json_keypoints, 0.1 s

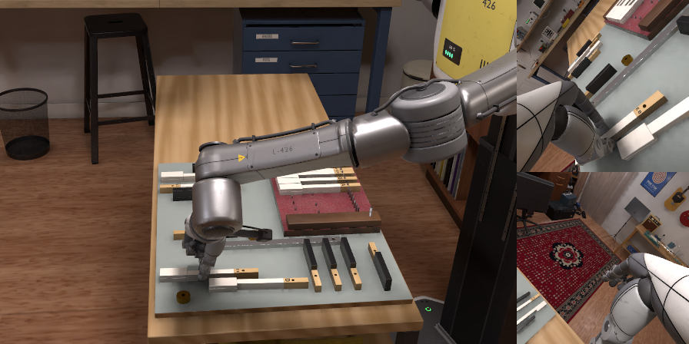R 595 -318 502, 0 0 -100, 100 0 0, 104, tips 9 -10 133, 25 112 135, 7 113 135, -11 113 131. L 756 139 34, 17 -5 -98, 26 97 0, 0, tips 16 -38 134, 18 -62 135, 7 -47 78, -11 -44 69. Camera 1038 1061 810, -33 -79 -51, -93 37 3
{"right": {"points": [595.5, -318.2, 622.4, 533.3, -318.1, 502.5, 657.0, -318.0, 502.2], "thumb": [8.8, -9.9, 133.1], "index": [24.9, 112.2, 134.9], "middle": [6.5, 112.7, 135.3], "ring": [-11.4, 113.1, 131.3]}, "left": {"points": [735.2, 144.9, 152.1, 758.2, 149.3, 34.0, 753.0, 129.6, 34.0], "thumb": [16.5, -37.8, 134.0], "index": [17.6, -61.8, 135.2], "middle": [7.1, -47.1, 77.8], "ring": [-10.6, -43.8, 69.1]}}

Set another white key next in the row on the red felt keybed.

{"right": {"points": [595.3, -318.2, 622.4, 533.3, -318.2, 502.5, 657.0, -318.1, 502.3]}, "left": {"points": [735.1, 145.0, 158.4, 758.1, 149.2, 40.3, 753.0, 129.9, 40.3], "thumb": [17.4, -50.3, 130.2], "index": [19.4, -50.2, 131.6], "middle": [7.1, -47.1, 74.4], "ring": [-10.6, -43.8, 66.2]}}
